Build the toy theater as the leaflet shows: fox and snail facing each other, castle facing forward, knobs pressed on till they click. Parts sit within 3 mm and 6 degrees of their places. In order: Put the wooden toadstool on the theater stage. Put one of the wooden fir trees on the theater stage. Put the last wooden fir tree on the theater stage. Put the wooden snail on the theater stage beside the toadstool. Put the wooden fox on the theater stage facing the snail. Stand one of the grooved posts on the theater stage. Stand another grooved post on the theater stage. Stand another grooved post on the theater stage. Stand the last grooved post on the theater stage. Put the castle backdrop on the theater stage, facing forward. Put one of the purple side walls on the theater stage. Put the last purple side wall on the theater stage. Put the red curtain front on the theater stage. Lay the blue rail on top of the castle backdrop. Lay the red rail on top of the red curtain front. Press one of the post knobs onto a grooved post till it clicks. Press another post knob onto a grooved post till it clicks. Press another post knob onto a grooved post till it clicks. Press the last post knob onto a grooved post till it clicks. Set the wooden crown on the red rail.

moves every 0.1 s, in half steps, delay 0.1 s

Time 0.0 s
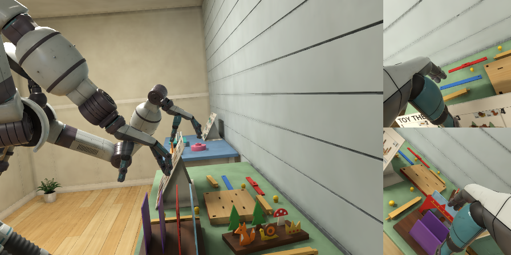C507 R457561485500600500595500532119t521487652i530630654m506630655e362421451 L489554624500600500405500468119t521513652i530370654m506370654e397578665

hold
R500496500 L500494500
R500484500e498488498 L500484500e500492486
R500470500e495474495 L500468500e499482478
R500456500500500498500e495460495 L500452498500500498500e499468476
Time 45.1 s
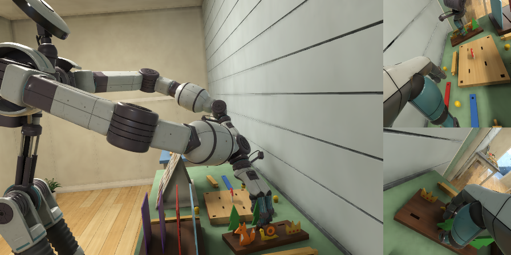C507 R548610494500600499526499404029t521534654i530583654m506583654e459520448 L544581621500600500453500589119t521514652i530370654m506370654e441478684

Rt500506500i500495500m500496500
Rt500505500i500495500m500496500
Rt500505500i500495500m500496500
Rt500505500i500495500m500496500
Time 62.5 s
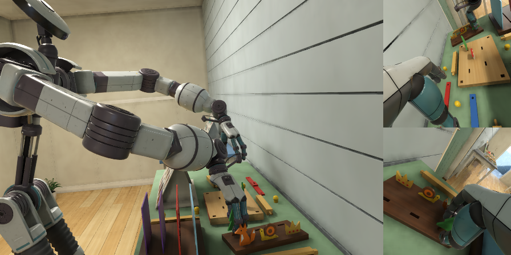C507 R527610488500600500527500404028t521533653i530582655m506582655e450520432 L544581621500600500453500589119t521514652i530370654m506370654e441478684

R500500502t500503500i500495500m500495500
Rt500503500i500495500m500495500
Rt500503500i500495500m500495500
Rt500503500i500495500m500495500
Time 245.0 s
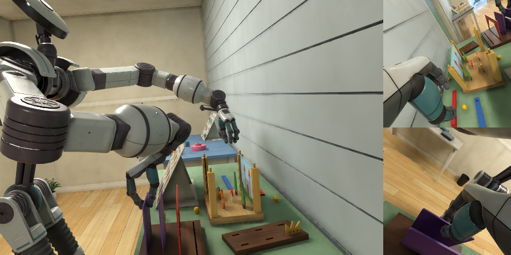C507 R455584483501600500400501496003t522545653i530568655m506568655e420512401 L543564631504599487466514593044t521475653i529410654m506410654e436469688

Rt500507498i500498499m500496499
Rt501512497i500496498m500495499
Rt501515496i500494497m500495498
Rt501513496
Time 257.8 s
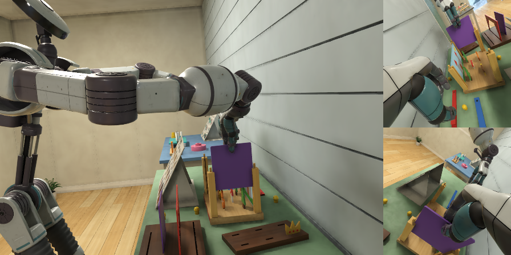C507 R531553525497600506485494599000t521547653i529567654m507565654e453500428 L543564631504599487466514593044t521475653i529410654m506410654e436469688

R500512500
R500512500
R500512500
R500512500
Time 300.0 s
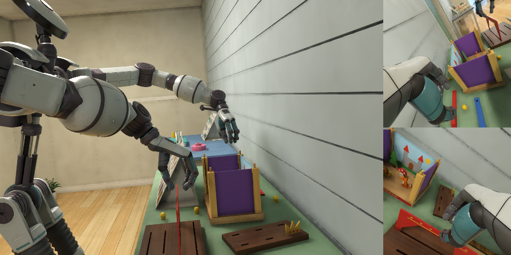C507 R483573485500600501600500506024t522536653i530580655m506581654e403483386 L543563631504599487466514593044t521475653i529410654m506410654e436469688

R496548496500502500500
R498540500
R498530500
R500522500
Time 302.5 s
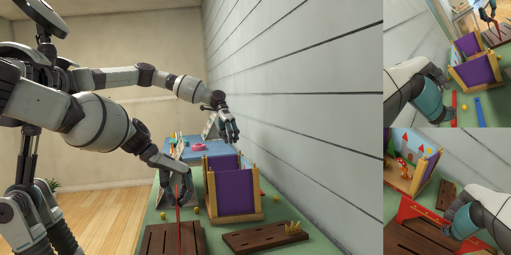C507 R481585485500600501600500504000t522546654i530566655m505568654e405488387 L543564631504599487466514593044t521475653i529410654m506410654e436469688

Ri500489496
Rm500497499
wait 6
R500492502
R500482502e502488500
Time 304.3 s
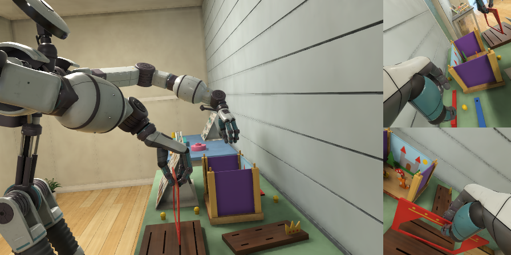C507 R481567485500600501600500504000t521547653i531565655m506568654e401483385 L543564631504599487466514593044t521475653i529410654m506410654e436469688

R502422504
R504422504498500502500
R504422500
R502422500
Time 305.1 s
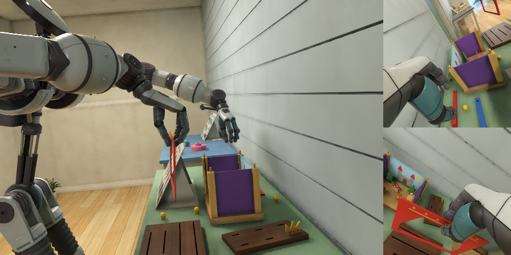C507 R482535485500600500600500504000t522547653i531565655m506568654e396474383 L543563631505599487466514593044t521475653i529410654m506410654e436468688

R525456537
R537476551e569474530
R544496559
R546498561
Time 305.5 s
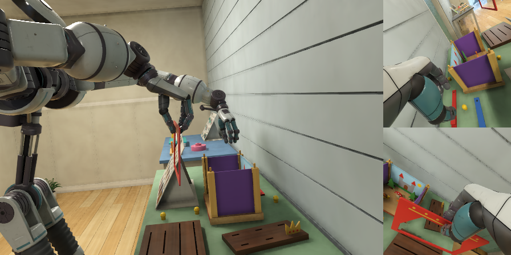C507 R487527493499600500600501504000t522547653i531565655m506568654e406470387 L543564631504599487466514593044t521475653i529410654m506410654e436469688

R544500565
R544496567e579484550
R544498567
R542500565
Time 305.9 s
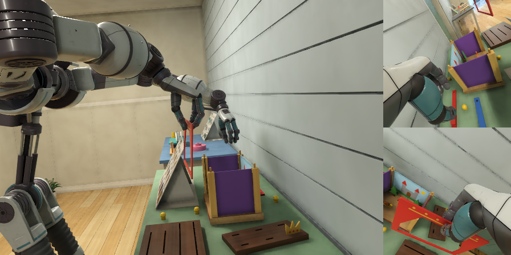C507 R496527506499600500600501504000t522547653i531565655m506568654e422467396 L543564631504599487466514593044t521475653i529410654m506410654e436469688

R538504565e567492552
R536500565
R532500569
R528498571e559490559
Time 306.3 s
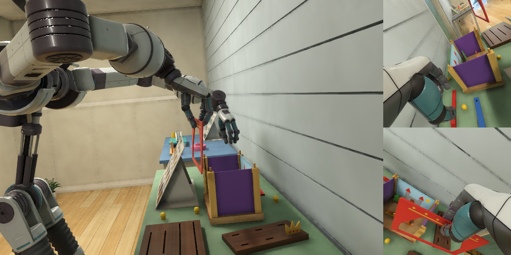C507 R504528519499600500600501504000t522547653i531565655m506568654e436465407 L543564631504599487466514593044t521475653i529410654m506410654e436469688

R522500573
R518500570
R514498568
R512498562e539492553
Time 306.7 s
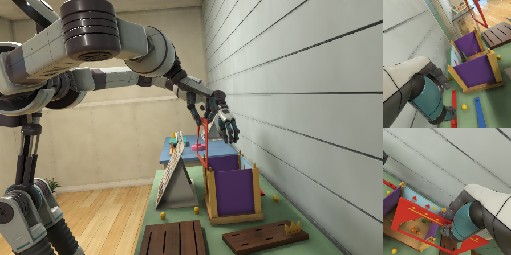C507 R508527533499600500600501504000t522547653i531565655m506568654e448463419 L543564631504599487466514593044t521475653i529410654m506410654e436469688

R505500558
R503500554
R501502550
R503502546e525496539
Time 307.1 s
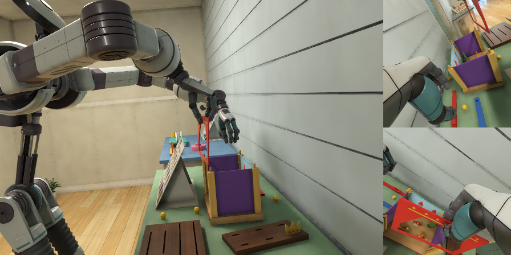C507 R509527545499600500600501504000t522547653i531565655m506568654e456462430 L543564631504599487466514593044t521475653i529410654m506410654e436469688

R503502542
R503502538
R503502532
R503500526
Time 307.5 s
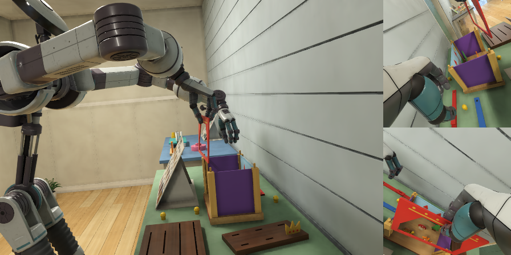C507 R510528553499600500600501504000t522547653i531565655m506568654e460462438 L543564631504599487466514593044t521475653i529410654m506410654e436469688

R501500520
R500500516t504514496m500496498
R500500510
R500500504
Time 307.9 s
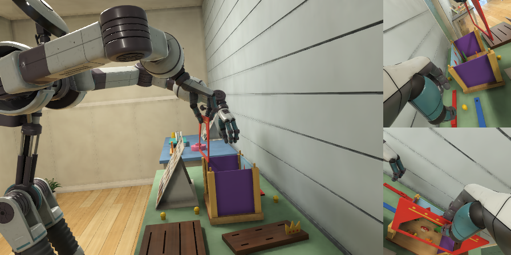C507 R510528557499600500600501504000t522547653i531565655m506568654e463462442 L543564631504599487466514593044t521475653i529410654m506410654e436469688

hold
hold
R498502498502502496500
R498504498502504494500e500496498
R496506498502506492500
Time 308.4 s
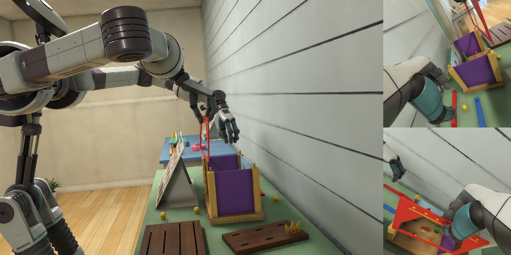C507 R510528558501600501600499503000t522547653i531565655m506568654e463463442 L543564631504599487466514593044t521475653i529410654m506410654e436469688

R496506498502508492500
R496508498500506492500
R498512498500504494500
R500516500500502496500
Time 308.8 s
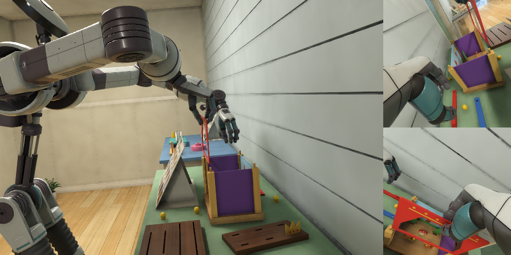C507 R510530557507600501600493499000t522547653i531565655m506568654e463463442 L543563631504599487466514593044t521475653i529410654m506410654e436469688

R502516500498502498500
R502518500
R500518502
R500518502
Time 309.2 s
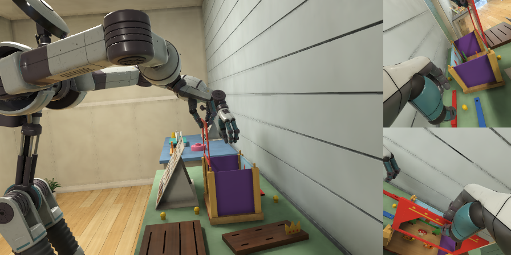C507 R510533557508600500600492498000t522547653i531565655m506568654e464465443 L543564631504599487466514593044t521475653i529410654m506410654e436469688

R498512502
R500506500
hold
R500500500
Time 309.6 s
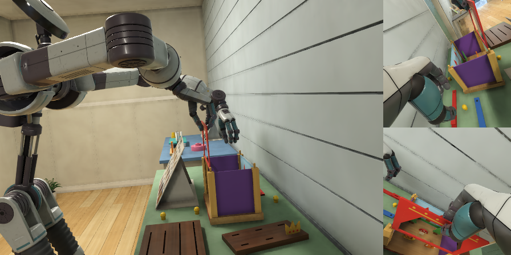C507 R510535557508600500600492498000t522547653i531565655m506568654e464466444 L543564631504599487466514593044t521475653i529410654m506410654e436469688

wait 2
R498500498
hold
R498502498
hold
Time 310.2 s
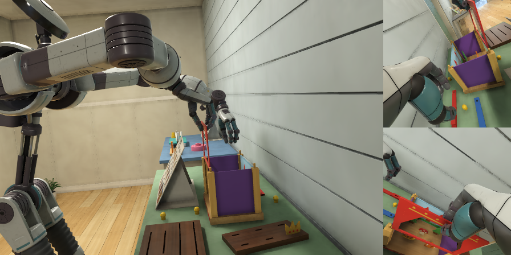C507 R510535557508600500600492498000t522547653i531565655m506568654e464466443 L543564631504599487466514593044t521475653i529410654m506410654e436469688

hold
R500500500
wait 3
R502502500
hold
hold
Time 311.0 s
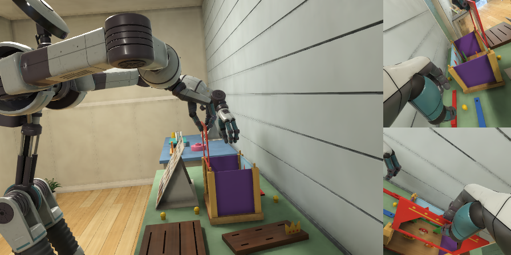C507 R510536557508600500600492498000t522547653i531565655m506568654e464467443 L543564631504599487466514593044t521475653i529410654m506410654e436469688

R500498500
hold
hold
hold
R500502500
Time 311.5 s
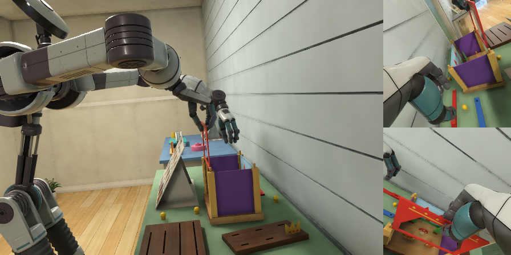C507 R510536557508600500600492498000t522547653i531565655m506568654e464467443 L543564631504599487466514593044t521475653i529410654m506410654e436469688

hold
R500504500
R500504500e498496500
hold
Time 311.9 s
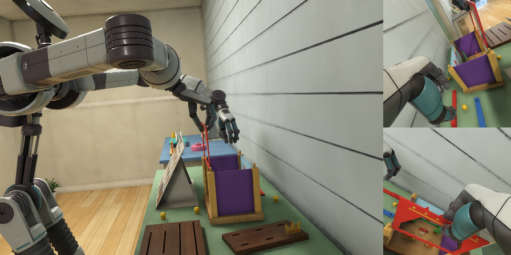C507 R510537557508600500600492498000t522547653i531565655m506568654e464467443 L543564631504599487466514593044t521475653i529410654m506410654e436469688

hold
hold
hold
hold
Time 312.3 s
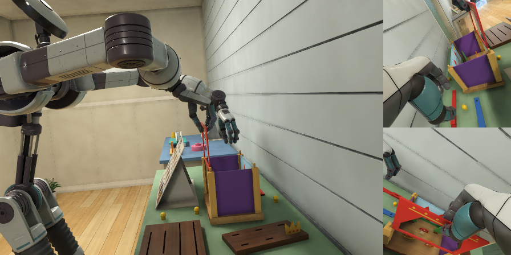C507 R510537557508600500600492498000t522547653i531565655m506568654e464467443 L543564631504599487466514593044t521475653i529410654m506410654e436469688

R500502498502500500500
R502504498
R502508498
R502510500
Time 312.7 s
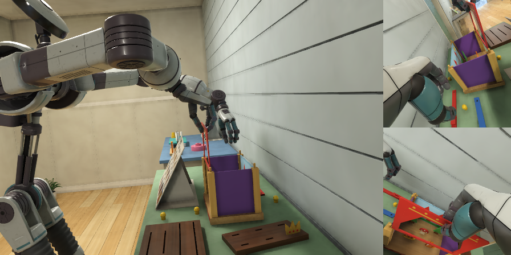C507 R510537557508600501600492498000t522547653i531565655m506568654e464467443 L543564631504599487466514593044t521475653i529410654m506410654e436469688

R500514500
R500512500
R500512500
R500512500
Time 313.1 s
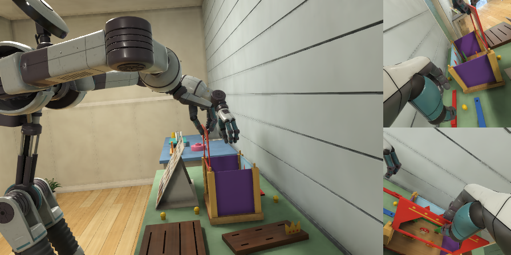C507 R510540557508600501600492498000t522547653i531565655m506568654e464469443 L543564631504599487466514593044t521475653i529410654m506410654e436469688

R500512500
R500512500
R500512502
R500512502
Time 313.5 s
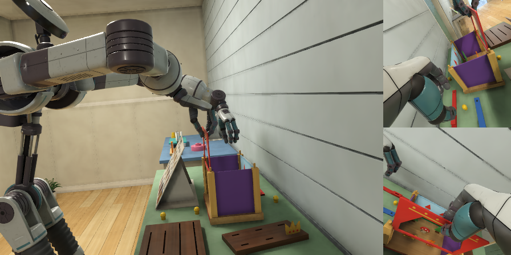C507 R510542557508600501600492498000t522547653i531565655m506568654e464470443 L543564631504599487466514593044t521475653i529410654m506410654e436469688

R500512500
R500512500e502500500
R500512500
R500510502
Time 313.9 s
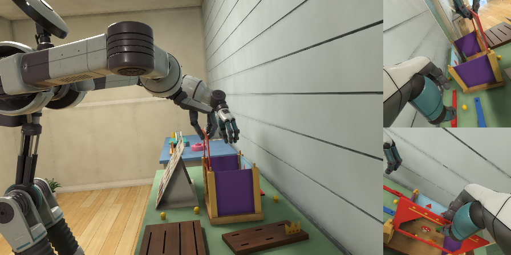C507 R510545557508600501600492498000t522547653i531565655m506568654e464471443 L543564631504599487466514593044t521475653i529410654m506410654e436469688

R500510500
R500512500
R500514500
R502512500
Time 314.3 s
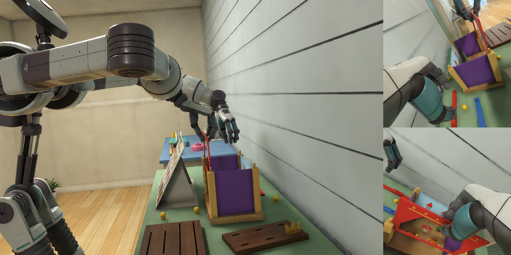C507 R510547557508600501600492498000t522547653i531565655m506568654e465472444 L543564631504599487466514593044t521475653i529410654m506410654e436469688

R502512500
R500512500
R500512500
R500512500
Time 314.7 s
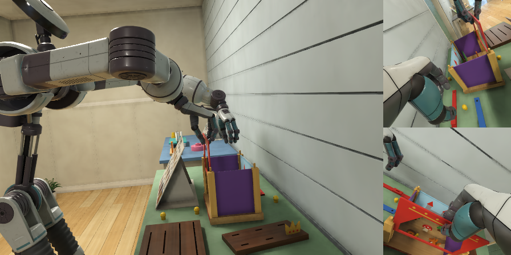C507 R510550557508600501600492498000t522547653i531565655m506568654e465474444 L543564631504599487466514593044t521475653i529410654m506410654e436469688

R500514500
R500514500
R500512500
R500510500e500500500
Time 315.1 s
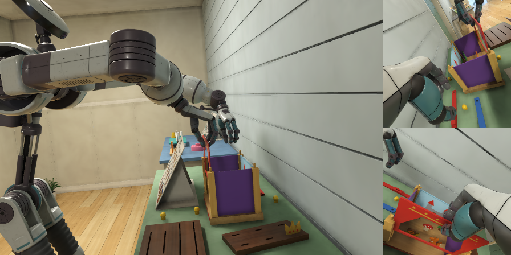C507 R511552557508600501600492498000t522547653i531565655m506568654e465476444 L543564631504599487466514593044t521475653i529410654m506410654e436469688

R498512498
R498510500
R498514500
R500512500
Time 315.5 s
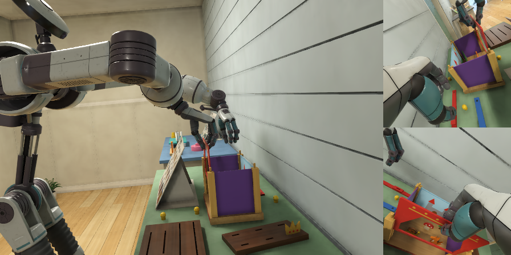C507 R510555557508600501600492498000t522547653i531565655m506568654e465477444 L543564631504599487466514593044t521475653i529410654m506410654e436469688

R500512500
R500510500
R500512500
R500512500
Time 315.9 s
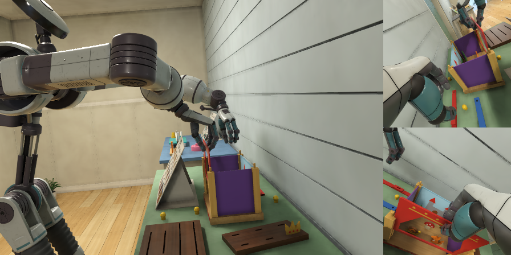C507 R510557557508600501600492498000t522547653i531565655m506568654e465478444 L543564631504599487466514593044t521475653i529410654m506410654e436469688

R500514500
R500512500
R500512500
R500512500e500500502
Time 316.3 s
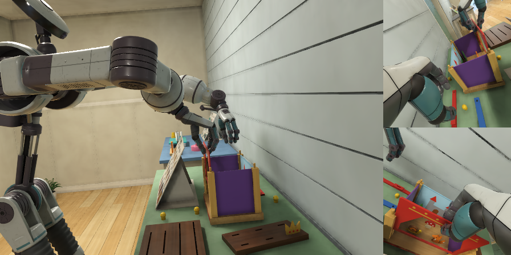C507 R510560557508600501600492498000t522547653i531565655m506568654e465480445 L543564631504599487466514593044t521475653i529410654m506410654e436469688

R500512500
R500510500
R498512500
R498514500t502514496i499491497
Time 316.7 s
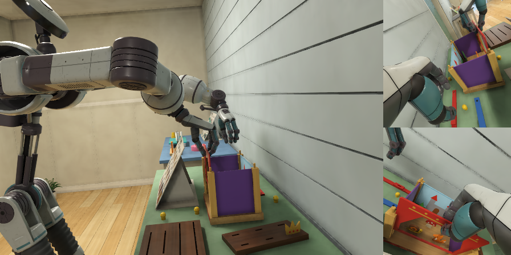C507 R510562557508600501600492498000t522547653i531565655m506568654e465481445 L543564631504599487466514593044t521475653i529410654m506410654e436469688

R500512500
R500514500
R500512500
R500512500
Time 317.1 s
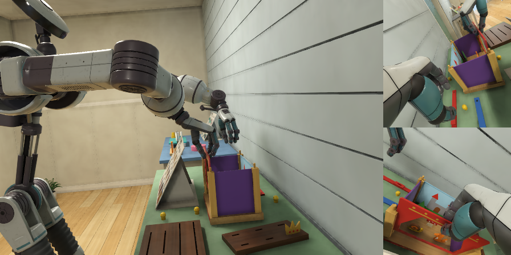C507 R510565557508600501600492498000t522547654i531566655m506568654e465482445 L543564631504599487466514593044t521475653i529410654m506410654e436469688

R500512500
R500512500
R500512500
R500512500
